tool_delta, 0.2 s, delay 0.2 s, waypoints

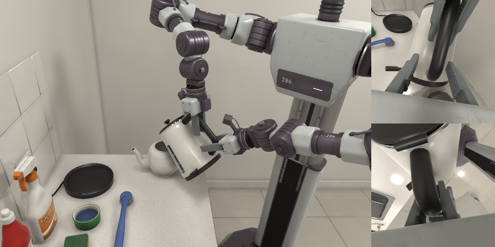R 72 503 818, 15 98 -13, 60 1 80, 24. L 102 527 793, -67 51 53, 61 -2 79, 61. Camera 740, 2 49 87, 100 -5 0

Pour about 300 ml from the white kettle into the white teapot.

R500500496500501499477 L500503497500500500500
